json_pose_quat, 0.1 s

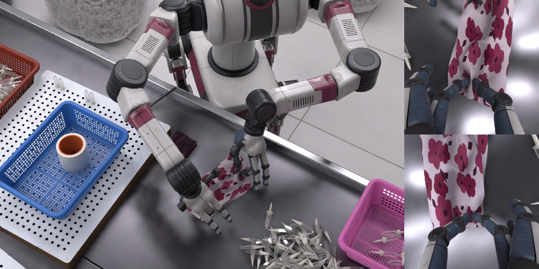R 759 -288 25, -8 24 -97, 84 53 6, 0, tips 0 -10 144, 23 78 145, 0 8 147, -23 78 145. L 659 -149 23, 28 -27 -92, -83 -55 -8, 0, tips 0 9 146, 23 -77 145, 0 -9 148, -23 -78 145. Camera 1616 -485 1647, -56 13 -82, 23 97 0
{"right": {"position": [0.759, -0.288, 0.025], "rotation": [0.093, -0.476, -0.870, -0.088], "gripper": 0.000, "thumb": [0.000, -0.010, 0.144], "index": [0.023, 0.078, 0.145], "middle": [0.000, 0.008, 0.147], "ring": [-0.023, 0.078, 0.145]}, "left": {"position": [0.659, -0.149, 0.023], "rotation": [0.055, 0.861, -0.469, 0.190], "gripper": 0.000, "thumb": [0.000, 0.009, 0.146], "index": [0.023, -0.077, 0.145], "middle": [0.000, -0.009, 0.148], "ring": [-0.023, -0.078, 0.145]}}

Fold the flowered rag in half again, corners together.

{"right": {"position": [0.760, -0.288, 0.023], "rotation": [0.089, -0.475, -0.870, -0.093], "thumb": [0.000, 0.001, 0.139], "middle": [0.000, -0.013, 0.136]}, "left": {"position": [0.659, -0.149, 0.022], "rotation": [0.046, 0.862, -0.467, 0.194], "thumb": [0.000, -0.008, 0.138], "middle": [0.000, 0.015, 0.136]}}
